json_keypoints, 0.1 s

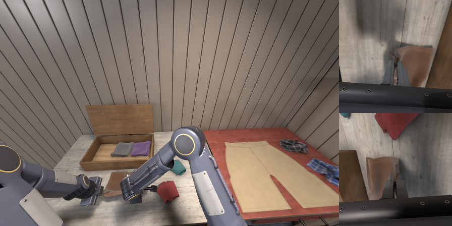R 354 132 90, 34 -1 -94, -94 0 -34, 4. L 354 347 91, 27 0 -96, 96 -1 27, 6. Base. Camera 61 -4 796, 83 -6 -56, -8 -100 0
{"right": {"points": [313.9, 132.6, 202.8, 365.6, 132.0, 93.8, 343.1, 132.0, 85.8]}, "left": {"points": [322.2, 346.5, 206.5, 367.0, 346.5, 94.4, 341.9, 346.7, 87.4]}, "base": [0.0, 0.0, 0.000]}

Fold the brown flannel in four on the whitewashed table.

{"right": {"points": [296.8, 131.9, 186.1, 348.9, 131.2, 77.3, 325.3, 131.2, 68.9]}, "left": {"points": [301.8, 346.0, 188.6, 349.8, 345.8, 77.9, 324.0, 345.9, 69.9]}, "base": [0.0, -0.1, 0.000]}
